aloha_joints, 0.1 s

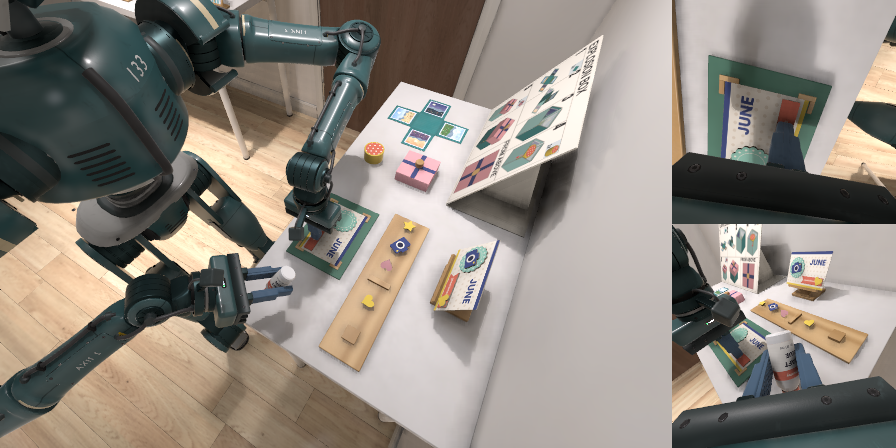R joints 18 44 -48 136 24 -44 21, 388 -30 105, 58 70 -42, 77 -64 0, 29. L joints 80 40 -101 120 75 -79 -8, 356 126 22, 0 0 -100, -100 -1 0, 0. Torso joints 364. Base. Camera 589 -162 634, -28 46 -84, 86 50 -2
[1.401, 0.702, -1.764, 2.091, 1.303, -1.374, -0.136, 0.00, 0.315, 0.772, -0.844, 2.366, 0.425, -0.770, 0.370, 0.26, 0.364, 0.000, 0.000, 0.000]

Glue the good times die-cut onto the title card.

[1.414, 0.701, -1.753, 2.098, 1.321, -1.391, -0.133, 0.00, 0.315, 0.773, -0.844, 2.367, 0.425, -0.771, 0.371, 0.25, 0.363, 0.000, 0.000, 0.000]
